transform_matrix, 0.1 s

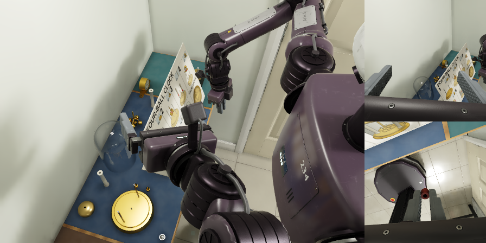R 214 -434 114, -15 9 -98, -50 -87 0, 13. L 401 -47 592, 42 -83 -36, -90 -34 -27, 110. Base. Camera 347 255 1017, 2 -57 -82, -100 -2 0
right matrix: 0.853 -0.499 -0.153 0.214 -0.490 -0.867 0.092 -0.434 -0.179 -0.003 -0.984 0.114; gripper: 0.013
left matrix: -0.106 -0.902 0.419 0.401 -0.439 -0.335 -0.834 -0.047 0.892 -0.272 -0.360 0.592; gripper: 0.110
base: 0.000 0.000 0.000

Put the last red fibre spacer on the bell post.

right matrix: 0.770 -0.622 -0.139 0.211 -0.613 -0.783 0.106 -0.485 -0.175 0.004 -0.985 0.109; gripper: 0.007
left matrix: -0.105 -0.902 0.419 0.401 -0.438 -0.336 -0.834 -0.047 0.893 -0.271 -0.360 0.592
